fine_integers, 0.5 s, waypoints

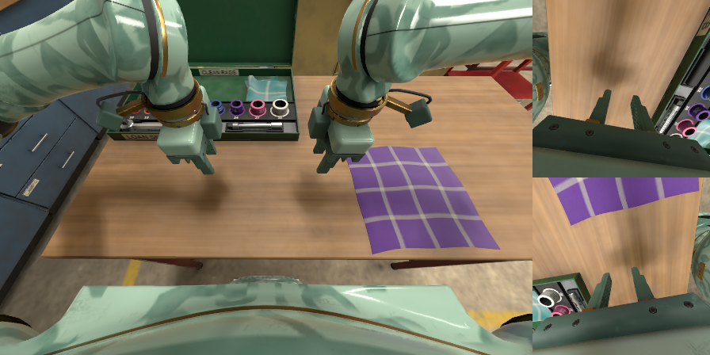R 394 -109 97, 5 3 -100, -100 -2 -5, 36. L 391 113 98, 5 -2 -100, 100 2 5, 36. Base. Head 0 60. Camera 187 0 383, 50 0 -87, 0 -100 0
39384,-10946,9726,-22096,21574,-196,3593,39126,11291,9774,21610,22139,304,3565,0,0,0,-11,10514

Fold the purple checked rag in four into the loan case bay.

34678,-11600,7321,-22330,21927,-44,3593,34809,11751,7323,22037,22326,91,3565,3,1,0,-11,10509
